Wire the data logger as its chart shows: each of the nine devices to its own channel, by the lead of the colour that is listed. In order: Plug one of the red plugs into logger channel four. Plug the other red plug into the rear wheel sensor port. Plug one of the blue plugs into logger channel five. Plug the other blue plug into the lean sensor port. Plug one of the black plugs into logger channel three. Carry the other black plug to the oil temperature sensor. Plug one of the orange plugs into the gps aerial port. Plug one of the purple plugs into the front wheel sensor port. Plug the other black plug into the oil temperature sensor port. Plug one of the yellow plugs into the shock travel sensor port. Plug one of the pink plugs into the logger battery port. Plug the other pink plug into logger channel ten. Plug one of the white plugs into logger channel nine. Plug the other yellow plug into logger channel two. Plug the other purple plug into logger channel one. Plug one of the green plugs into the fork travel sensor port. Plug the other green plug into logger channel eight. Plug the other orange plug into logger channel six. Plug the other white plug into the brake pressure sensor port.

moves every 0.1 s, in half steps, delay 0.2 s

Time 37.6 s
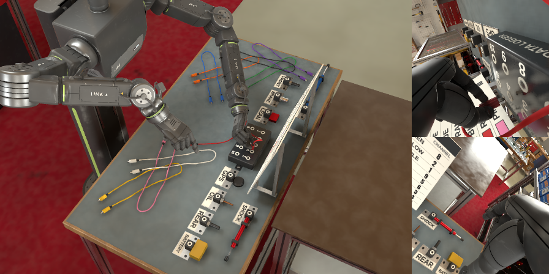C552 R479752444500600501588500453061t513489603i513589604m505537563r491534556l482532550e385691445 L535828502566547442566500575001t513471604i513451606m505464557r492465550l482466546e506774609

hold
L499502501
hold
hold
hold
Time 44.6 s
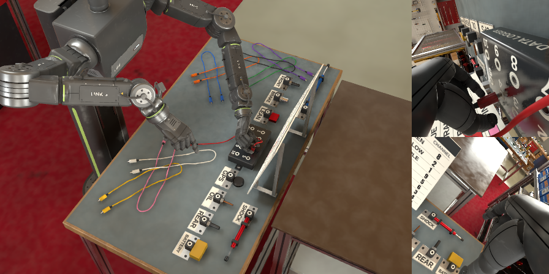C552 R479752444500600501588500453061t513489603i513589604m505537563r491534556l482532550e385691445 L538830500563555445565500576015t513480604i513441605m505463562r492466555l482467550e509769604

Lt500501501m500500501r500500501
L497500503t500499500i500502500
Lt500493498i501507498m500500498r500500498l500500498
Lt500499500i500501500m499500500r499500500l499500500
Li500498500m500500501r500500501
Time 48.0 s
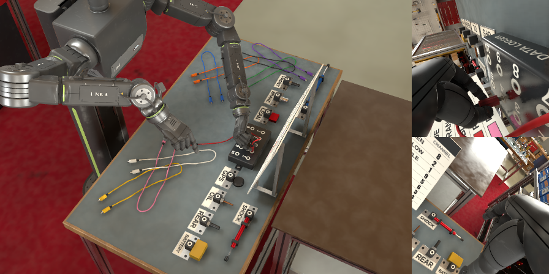C552 R479752444500600501588500453061t513489603i513589604m505537563r491534556l482532550e385691445 L536830502563555445565500576001t513470604i513450605m505462553r491465547l482465543e509769606

L499504501
hold
L499506501
L499508501
hold
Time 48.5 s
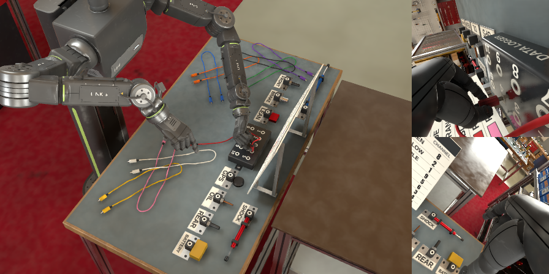C552 R479752444500600501588500453061t513489603i513589604m505537563r491534556l482532550e385691445 L536830502563555445565500576001t512469604i513450605m505462553r491464547l482465543e509770606

L501508501
L501510504
hold
L499510504
hold
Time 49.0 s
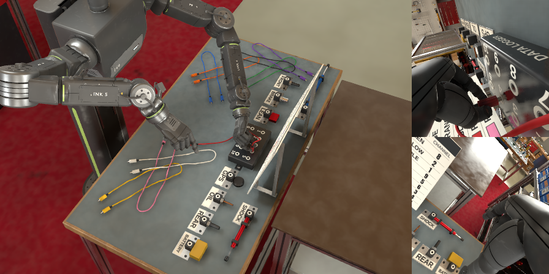C552 R479752444500600501588500453061t513489603i513589604m505537563r491534556l482532550e385691445 L536830501563554445566500576000t511469604i513450605m505462553r491464547l482465543e509770606

L500508503
hold
hold
hold
L500510506
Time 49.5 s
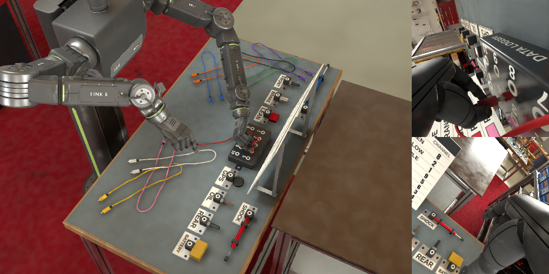C552 R479752444500600501588500453061t513489603i513589604m505537563r491534556l482532550e385691445 L536831501563554445566500576000t511469604i513450605m505462553r491464547l482465543e509770606

L500512506
L500514506t506482493
L500514506
L500516506
hold
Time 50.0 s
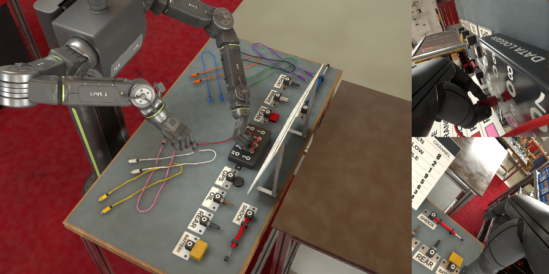C552 R479752444500600501588500453061t513489603i513589604m505537563r491534556l482532550e385691445 L536831502563554445566500575000t511469604i513449605m505462553r491464547l482465543e508771606

L501516504
hold
L501510504
hold
hold
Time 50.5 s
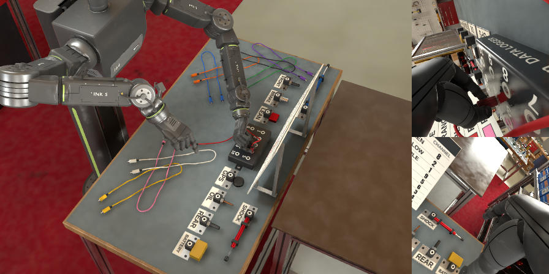C552 R479752444500600501588500453061t513489603i513589604m505537563r491534556l482532550e385691445 L536832502563554445566500575000t511469604i513450605m505462553r491464547l482465543e508772606

Lt505486495i503515494
L501508504t502495499i501505499
L501506504t500501500i500499500
Lt500501500
Lt501502500i500499500
L501500504t501502500i500498500
L499496507t501506500i500496500m500500501r500500501l500500501
L493494510t501506500i500495499m500499503r500501504
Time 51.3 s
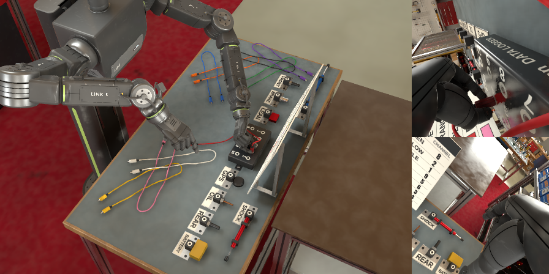C552 R479752444500600501588500453061t513489603i513589604m505537563r491534556l482532550e385691445 L536833502563555445566500576004t511471604i513447605m505462553r491464547l482465543e508771606

L487490513t501505500m500501505r500501503l500502504
L482486518t501503501i500499500m500500505r500501505l500501503
L480478525m500500505r500501504l501501504
L479470530m500501504r500501504l501501503
L479464532m500501503r500500502
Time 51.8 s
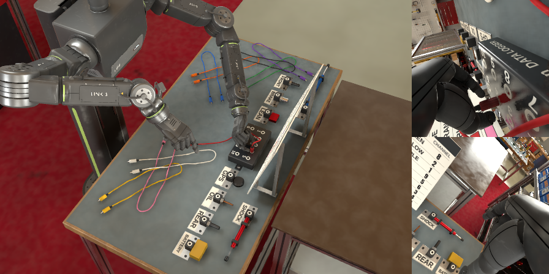C552 R479752444500600501588500453061t513489603i513589604m505537563r491534556l482532550e385691445 L535831504563555445565500576013t512477604i513442605m505463557r491466551l481467546e508770609

L479462532m500501502
L480460531r500500501l500500501
L483460528
L487468524
L491478517
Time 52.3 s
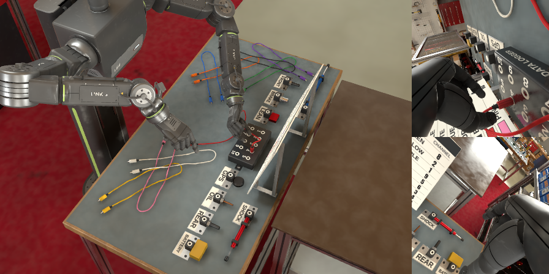C552 R479752444500600501588500453061t513489603i513589604m505537563r491534556l482532550e385691445 L530822511564555445565500576013t512478605i513442605m505464562r491466555l482467549e510764619

L494490511
hold
hold
hold
hold
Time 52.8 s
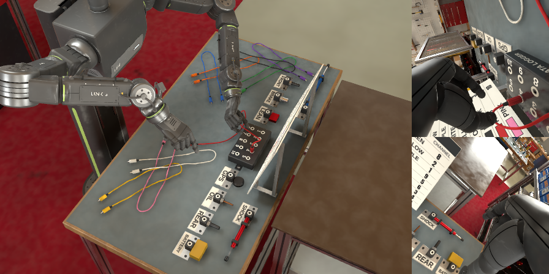C552 R479752444500600501588500453061t513489603i513589604m505537563r491534556l482532550e385691445 L529818514563555445565500576013t512478605i513442605m505464562r491466556l482467550e510761622

L494496506t500501500
L489490511501500501500
L479482521506498506500
L472476528510494513500
L466474531514490520500
L463478534520486525500
L463482531523486528500
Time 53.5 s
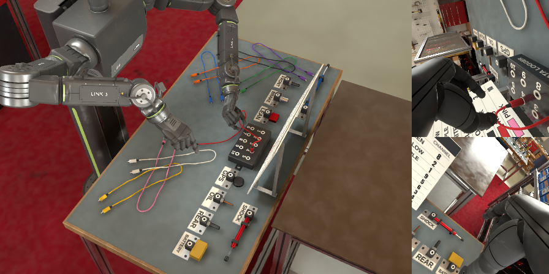C552 R479752444500600501588500453061t513489603i513589604m505537563r491534556l482532550e385691445 L525814518562559449564500577014t512479605i513442605m505464562r491466556l482467550e512755625

L466486531524484533500
L469490528523484534500e517418477
L470492527524482535500
L476494524523484537500
L477496523523484537500
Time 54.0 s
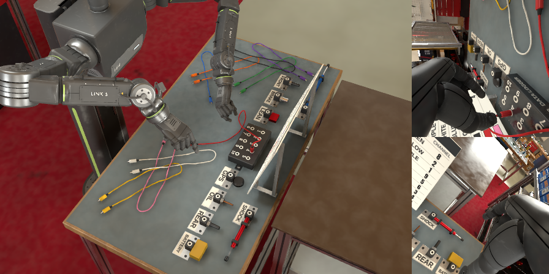C552 R479752444500600501588500453061t513489603i513589604m505537563r491534556l482532550e385691445 L518811525551579466555501584014t512479605i513442605m505464562r491466556l482467550e515739623

L479496521520484537500
L477498523520482537500e504428462
Re501500501 L479500521520482537500e500430458
L477502520518482538500e499426448
L480502517515484535500e494434449
